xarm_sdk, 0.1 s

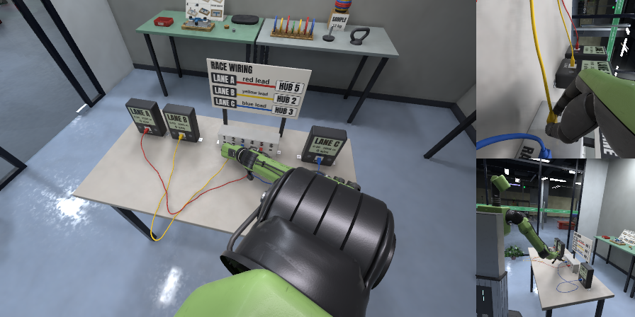R 480 -549 54, 39 -71 -59, 89 45 4, 2, tips 15 35 124, 16 60 125, 6 45 62, -10 43 56. Base. Head -54 52. Camera 94 -62 769, 36 -50 -78, -81 -58 0
arm.set_servo_cartesian([479.6, -549.1, 54.0, 176.0, 53.7, 113.8])
arm.set_gripper_position(20)
arm.move_thumb(15.4, 34.9, 124.1)
arm.move_index(16.3, 59.7, 125.2)
arm.move_middle(6.2, 44.7, 62.1)
arm.move_ring(-10.1, 43.2, 55.6)
base.move(0.0, 0.0, 0.0)
head.move(-54.3, 51.6)

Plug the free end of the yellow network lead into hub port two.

arm.set_servo_cartesian([481.8, -553.2, 56.8, 175.6, 52.7, 111.6])
arm.set_gripper_position(0)
arm.move_thumb(16.5, 46.8, 120.2)
arm.move_index(18.0, 47.5, 121.1)
arm.move_middle(6.2, 44.7, 62.0)
arm.move_ring(-10.1, 42.4, 56.0)
